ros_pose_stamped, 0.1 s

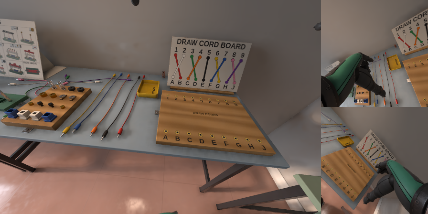R 352 -380 1157, 0 0 -100, 100 0 0, 94, tips 15 -12 123, 19 106 124, 4 88 124, -13 95 123, -28 100 104. L 568 -25 1172, 0 0 -100, -100 0 0, 71, tips 15 12 123, 15 -104 124, 6 -43 75, -10 -40 66, -21 -39 60. Base. Camera 215 -18 1164, 71 -18 -69, -19 -98 6
right_pose: {position: {x: 0.3517, y: -0.3800, z: 1.1574}, orientation: {x: -0.707, y: -0.707, z: 0.000, w: 0.001}}
right_gripper: {position: 0.0940}
right_thumb: {thumb_x: 0.0150, thumb_y: -0.0120, thumb_z: 0.1231}
right_index: {index_x: 0.0190, index_y: 0.1057, index_z: 0.1241}
right_middle: {middle_x: 0.0041, middle_y: 0.0883, middle_z: 0.1236}
right_ring: {ring_x: -0.0126, ring_y: 0.0951, ring_z: 0.1226}
right_little: {little_x: -0.0279, little_y: 0.0996, little_z: 0.1045}
left_pose: {position: {x: 0.5682, y: -0.0253, z: 1.1724}, orientation: {x: -0.707, y: 0.707, z: -0.001, w: 0.000}}
left_gripper: {position: 0.0709}
left_thumb: {thumb_x: 0.0152, thumb_y: 0.0123, thumb_z: 0.1230}
left_index: {index_x: 0.0152, index_y: -0.1037, index_z: 0.1244}
left_middle: {middle_x: 0.0061, middle_y: -0.0435, middle_z: 0.0746}
left_ring: {ring_x: -0.0097, ring_y: -0.0398, ring_z: 0.0665}
left_little: {little_x: -0.0210, little_y: -0.0387, little_z: 0.0600}
base: {forward: 0.0000, left: 0.0000, turn_left: 0.000}

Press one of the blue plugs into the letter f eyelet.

right_pose: {position: {x: 0.3519, y: -0.3798, z: 1.1578}, orientation: {x: -0.707, y: -0.707, z: 0.000, w: 0.001}}
right_gripper: {position: 0.0721}
right_thumb: {thumb_x: 0.0149, thumb_y: -0.0120, thumb_z: 0.1231}
right_index: {index_x: 0.0163, index_y: 0.1057, index_z: 0.1242}
right_middle: {middle_x: 0.0062, middle_y: 0.0444, middle_z: 0.0794}
right_ring: {ring_x: -0.0101, ring_y: 0.0404, ring_z: 0.0784}
right_little: {little_x: -0.0213, little_y: 0.0410, little_z: 0.0819}
left_pose: {position: {x: 0.5681, y: -0.0253, z: 1.1726}, orientation: {x: -0.707, y: 0.707, z: -0.001, w: 0.000}}
left_gripper: {position: 0.0712}
left_thumb: {thumb_x: 0.0151, thumb_y: 0.0120, thumb_z: 0.1231}
left_index: {index_x: 0.0159, index_y: -0.1057, index_z: 0.1242}
left_middle: {middle_x: 0.0061, middle_y: -0.0435, middle_z: 0.0744}
left_ring: {ring_x: -0.0098, ring_y: -0.0402, ring_z: 0.0662}
left_little: {little_x: -0.0208, little_y: -0.0386, little_z: 0.0599}
base: {forward: 0.0000, left: -0.0001, turn_left: 0.000}
